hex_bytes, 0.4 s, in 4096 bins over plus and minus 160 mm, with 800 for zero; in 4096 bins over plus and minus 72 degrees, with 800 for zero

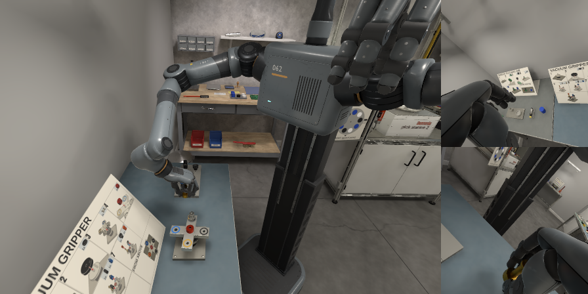R -108 558 592, 5 100 1, 98 -5 22, 16, tips 17 29 124, 25 63 125, 6 62 124, -14 42 56. L 179 41 263, 0 100 0, 74 0 67, 96, tips 17 13 122, 29 -106 123, 6 -107 125, -18 -107 121. Base. Camera 700, 2 51 86, 100 -4 0

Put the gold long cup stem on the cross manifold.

26C7C47D87F280473DFB5800800800800800800800800800800800800800800800800800800000800800800800800800800800800800800800800800800
